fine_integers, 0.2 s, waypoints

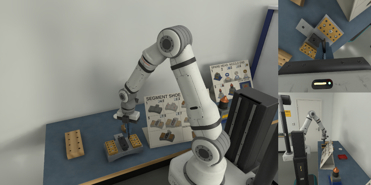R 215 -396 139, 1 0 -100, -66 75 -1, 5. Base. Camera 543 343 806, -41 -78 -47, -88 47 0
21464,-39557,13932,-11032,29371,-91,536,0,0,0

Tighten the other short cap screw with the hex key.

19130,-39319,13702,-11055,29422,-73,38,-11,6,4
